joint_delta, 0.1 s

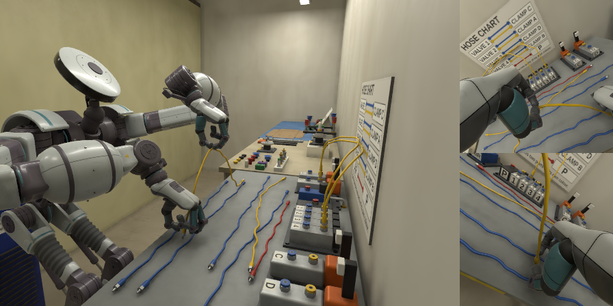R joints 125 63 -88 131 55 -78 71, 665 -210 17, 0 -1 -100, 100 -1 0, 13, tips 24 35 133, 26 82 135, 9 54 93. L joints 138 29 -75 115 68 -100 80, 688 -33 237, 5 1 -100, -100 1 -5, 0, tips 25 -48 134, 28 -66 137, 9 -56 79. Torso joints 280. Base. Camera 1027 -892 433, -30 93 -22, 95 32 1

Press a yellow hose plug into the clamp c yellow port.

R499499500500499500500499t501501500i500500500m500500500 Lt501492496i502509494m500501501 B500500500
